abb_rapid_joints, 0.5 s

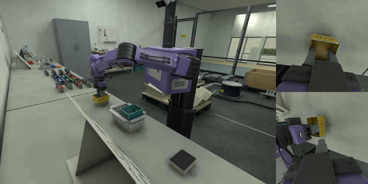R joints 93 70 82 105 -28 -85 26, 459 -212 116, -13 61 -78, 38 -69 -61, 0. L joints 104 -8 65 72 -44 -82 119, 465 -119 50, 0 0 -100, 38 -93 0, 40. Torso joints 743. Base. Camera 496 790 426, -29 -89 -35, -95 31 2
T_ROB_R: MoveAbsJ [93.1,69.6,81.6,105.0,-28.2,-84.8,26.4], vmax, fine, tool0;
T_ROB_R: g_MoveTo 0.0;
T_ROB_L: MoveAbsJ [103.9,-8.5,64.9,72.1,-43.6,-82.4,119.1], vmax, fine, tool0;
T_ROB_L: g_MoveTo 40.1;
Set_torso [743.4];
Set_base [0.0,0.0,0.0];

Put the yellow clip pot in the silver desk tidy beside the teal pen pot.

T_ROB_R: MoveAbsJ [93.2,69.7,81.6,105.2,-28.3,-84.7,26.5], vmax, fine, tool0;
T_ROB_R: g_MoveTo 0.3;
T_ROB_L: MoveAbsJ [108.6,-4.0,65.7,78.9,-41.6,-82.9,120.5], vmax, fine, tool0;
T_ROB_L: g_MoveTo 41.8;
